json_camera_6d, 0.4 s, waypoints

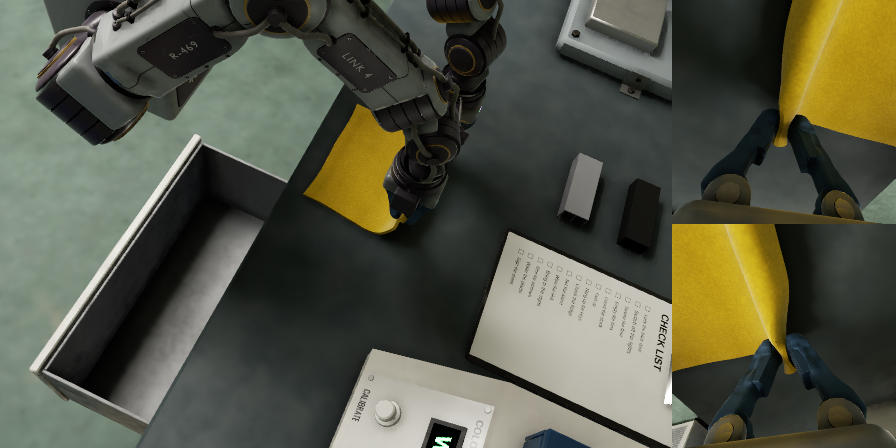R 97 -18 868, -8 49 87, 90 41 -15, 4. L 165 -140 944, -8 50 87, -90 -41 15, 6. Base. Camera 1303, 15 -46 -87
{"right": {"position": [0.097, -0.018, 0.868], "rotation": [0.430, -0.766, 0.477, 0.899, 0.411, -0.151], "gripper": 0.004}, "left": {"position": [0.165, -0.140, 0.944], "rotation": [-0.428, 0.767, -0.478, -0.900, -0.408, 0.153], "gripper": 0.006}, "base": [0.000, 0.000, 0.000]}

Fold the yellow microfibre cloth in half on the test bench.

{"right": {"position": [0.041, -0.058, 0.856], "rotation": [0.434, -0.764, 0.478, 0.901, 0.356, -0.249], "gripper": 0.000}, "left": {"position": [0.108, -0.171, 0.928], "rotation": [-0.431, 0.764, -0.481, -0.902, -0.351, 0.251], "gripper": 0.006}, "base": [0.000, 0.000, 0.000]}
